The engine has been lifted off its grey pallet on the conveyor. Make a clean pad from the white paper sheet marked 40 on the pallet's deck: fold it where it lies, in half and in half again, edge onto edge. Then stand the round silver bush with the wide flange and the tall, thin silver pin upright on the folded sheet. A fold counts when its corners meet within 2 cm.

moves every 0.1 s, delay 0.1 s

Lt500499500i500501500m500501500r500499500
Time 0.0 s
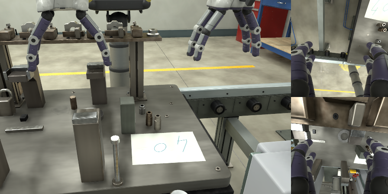C526 R440561438500600500597500524202t529383735i529616735m471616735r471384735e332493483 L573560465500600500403500476202t530617735i529383734m471383734r471617734e648501553

L497501495t500488500i500512500m500512500r500488500
L492503488500501500500t500488500i500512500m500512500r500488500
L484506478500502500500t500490500i500511500m500511500r500489500
L479508469500503500500t500494500i500511500m500511500r500489500
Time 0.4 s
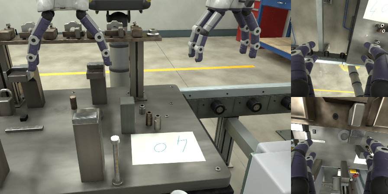C526 R440561438500600500597500524202t529383735i529616735m471616735r471384735e332493483 L571561462500600500403500477184t530605735i529395735m471395735r471605735e646501551

L474510462500504499500t500495500i500511500m500511500r500489500
L471511457499504499500t500495500i500511500m500511500r500489500
L468511456498504499500t500493500i500511500m500511500r500489500
L469511455497504500500t500492500i500511500m500511500r500489500
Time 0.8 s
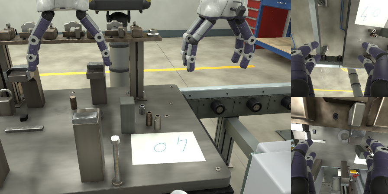C526 R440561438500600500597500524202t529383735i529616735m471616735r471384735e332493483 L560566446500600503402500482163t530597735i529409735m471409735r471591735e633502538

L469511455497504500500t500492500i500511500m500511500r500489500
L469512454497504500500t500492500i500511500m500511500r500489500
L468513456497504499500t500491500i500512500m500512500r500489500
L468515458496504499500t500491500i500511500m500511500r500489500
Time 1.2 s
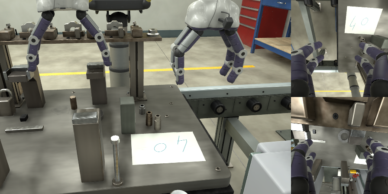C526 R440561438500600500597500524202t529383735i529616735m471616735r471384735e332493483 L547570428499600504401499488138t529586735i529423735m471423735r471577735e614503525

L466518459496503499500t500491500i500505500m500505500r500495500
L465520460496502499500t500490500i500504500m500504500r500496500
L463523463t500490500
L463525465t500499500i500506500m500506500r500494500
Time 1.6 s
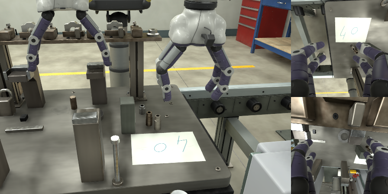C526 R440561438500600500597500524202t529383735i529616735m471616735r471384735e332493483 L533578412499600504400499492117t529574735i529431735m471431735r471569735e592503514

L464526468t500490499i500520498m500520498r500479498
L468523472t500495499i500507499m500507499r500493499
L474518478t500498500i500494500m500494500r500506500
L480514482
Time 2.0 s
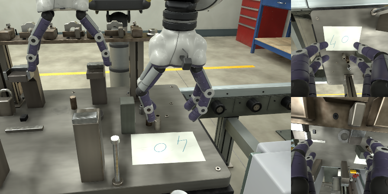C526 R440561438500600501597500524202t529383735i529616735m471616735r471384735e332493483 L519588400499600504400499492097t529565734i529443734m471443734r471557734e565503508

L488509488
Lr500503500
hold
Li500499500m500499500
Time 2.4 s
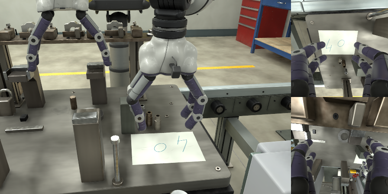C526 R440561438500600500597500524202t529383735i529616735m471616735r471384735e332493483 L515591396500600501400500492109t529568735i529433734m471433734r471567734e553503507

hold
hold
L502510500t500493500i500507500m500507500r500493500
L503521501t500488500i500512500m500512500r500488500
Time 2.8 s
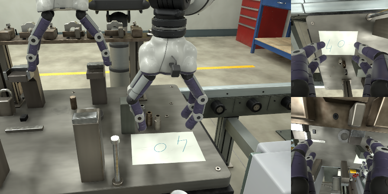C526 R440561438500600500597500524202t529383735i529616735m471616735r471384735e332493483 L515591396500600500400500492109t529568735i529433734m471433734r471567734e555504507

L504532502t500489500i500511500m500511500
L504533501t500493499i500511499m500511499r500489499
L503528502t500498500i500502500m500502500r500497500
L501522501t500490499i500512499m500512499r500488499
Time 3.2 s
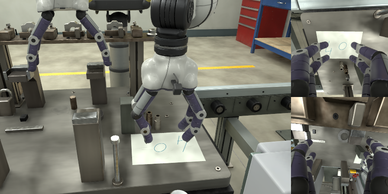C526 R440561438500600500597500524202t529383735i529616735m471616735r471384735e332493483 L516604397500600501400500492083t529555734i529447734m471447734r471554734e555509507

L501514500t500500501i500498501m500498501r500502501
L501512500
L500512499
L500512500t500502500
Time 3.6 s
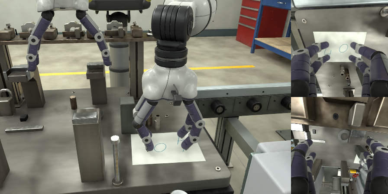C526 R440561438500600500597500524202t529383735i529616735m471616735r471384735e332493483 L517610397500600500400500492082t529554735i529446735m471446735r471554735e554513508

L499507500
L500503500t500500499
hold
hold
L500502500t500488500i500512500m500512500r500488500
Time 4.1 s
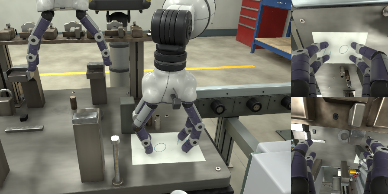C526 R440561438500600500597500524202t529383735i529616735m471616735r471384735e332493483 L517612397500600500400500492084t529555734i529445735m471445735r471554735e553514508

hold
Lt500495500i500505500m500505500r500495500
Lt500497499i500505499m500505499r500495499
Lt500496499i500507499m500506499r500493499
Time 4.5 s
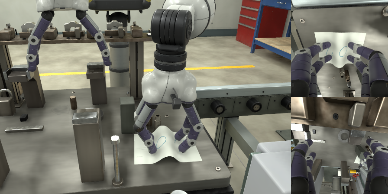C526 R440561438500600500597500524202t529383735i529616735m471616735r471384735e332493483 L517612397500600500400500492064t529544734i529454735m471455735r471545735e553514508

hold
hold
Lt500498500i500504499m500503499r500497499
Lt500497501i500503500m500503500r500497500
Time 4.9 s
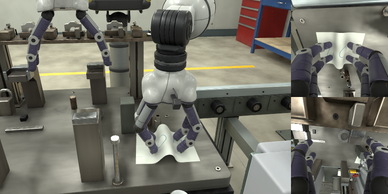C526 R440561438500600500597500524202t529383735i529616735m471616735r471384735e332493483 L517612397500600500400500492054t529540733i529460734m471461734r471539734e553514508

L500499500t500498500r500497500
L500497500t500498500i500503500m500503500r500497500
L500495500t500497500i500503500m500503500r500497500
L500495500i500503500m500503500r500497500
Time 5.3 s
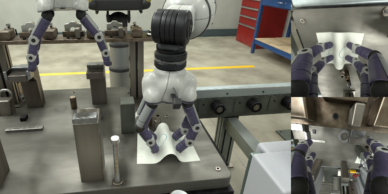C526 R440561438500600500597500524202t529383735i529616735m471616735r471384735e332493483 L517611397500600500400500492048t529537734i529464733m471464733r471536733e554514508

L500496500t500497500i500503500m500503500r500497500
Lt500497500i500503500m500503500r500497500
Li500503500m500503500r500497500
Lt500498500i500503500m500503500r500497500
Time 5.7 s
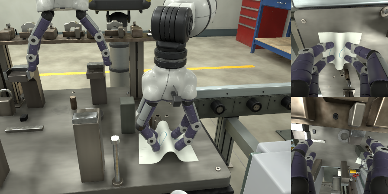C526 R440561438500600500597500524202t529383735i529616735m471616735r471384735e332493483 L517610397500600500400500492040t529533734i529467733m471468733r471533733e554513508

Lt500498500
Lm500501500
hold
L500498500t500496499i500505499m500505499r500495499
L500496500i500506499m500506499r500494499
L500495500t500496499
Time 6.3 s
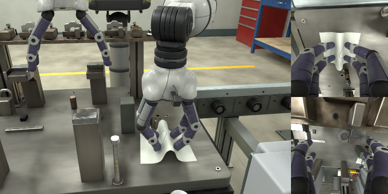C526 R440561438500600500597500524202t529383735i529616735m471616735r471384735e332493483 L517610397500600500400500492032t529529733i529472733m471472733r471528733e554513508

L501495500t500497499i500504499m500504499r500496499
L501495500500499500500t500497500
L500495500i500503500m500503500r500497500
L500495500t500498500
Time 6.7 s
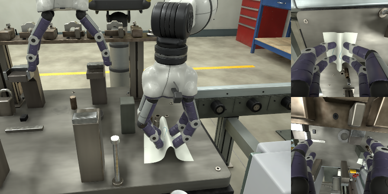C526 R440561438500600500597500524202t529383735i529616735m471616735r471384735e332493483 L517607397500600500400500492024t529525733i529476732m471476732r471524732e555512508

L500495500t500498500i500503500m500503500r500497500
L500496500t500497500
Li500503500m500503500r500497500
Lt500498500i500503500
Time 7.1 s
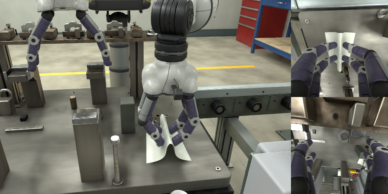C526 R440561438500600500597500524202t529383735i529616735m471616735r471384735e332493483 L517605397500600500400500492018t529522733i529479732m471479732r471521732e556511508

Lt500498500m500503500r500497500
Lt500498500i500502500
Li500500501m500501500r500499500
Lt500500501i500499501m500499501r500501501
L500499500t500495499i500507498m500507498r500493498
L500497500t500485494i500521491m500521492r500480492
